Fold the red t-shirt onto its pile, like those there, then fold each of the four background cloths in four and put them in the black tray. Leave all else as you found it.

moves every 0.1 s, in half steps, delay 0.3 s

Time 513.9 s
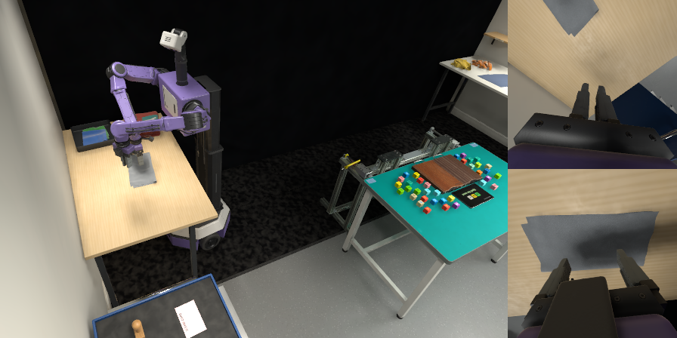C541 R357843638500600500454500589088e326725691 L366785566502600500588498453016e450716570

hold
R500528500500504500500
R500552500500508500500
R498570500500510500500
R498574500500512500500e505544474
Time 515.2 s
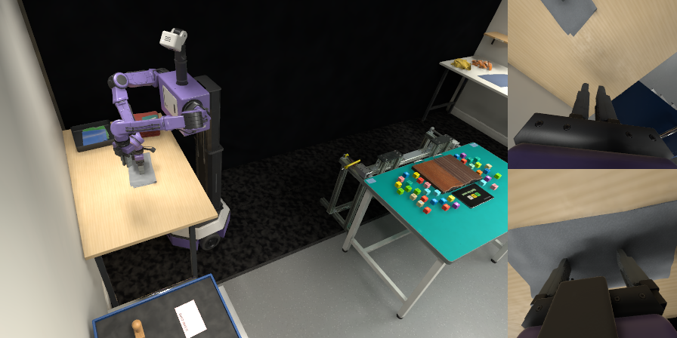C541 R356860638500600500464500593088e329736683 L366784566502600500588498452016e450716570

hold
R500510500500502500497
hold
R498510502500500500497
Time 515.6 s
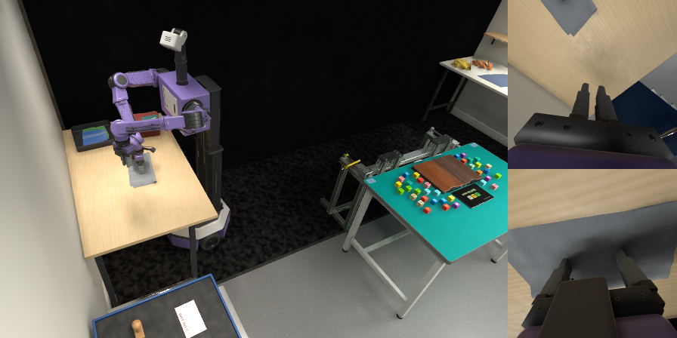C541 R357860638500600500464500593085e329736683 L366784566502600500588498452016e450716570

hold
R498510502500500500497
hold
R500510500500500500497
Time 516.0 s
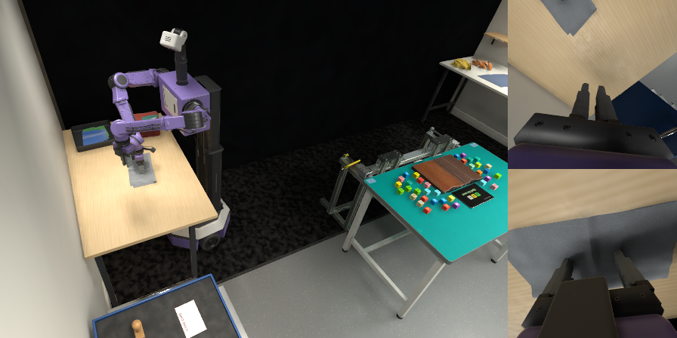C541 R357860638500600499465500594080e329736683 L366784566502600500588498452016e450716570

hold
R500510500500500500497
hold
R500510500500500500497
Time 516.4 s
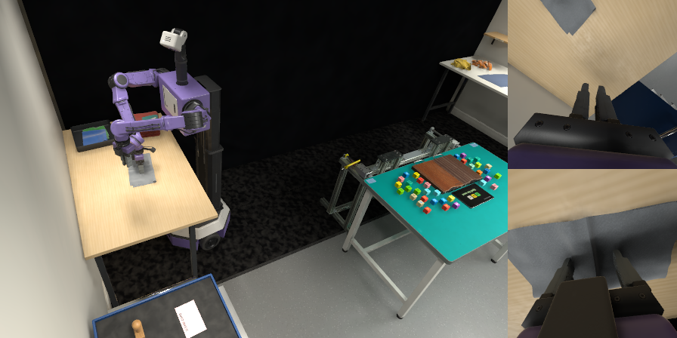C541 R356860638500600500465500594075e329736683 L366784566502600500588498452016e450716570

hold
R500510500500500500497
hold
R498510502500500500497
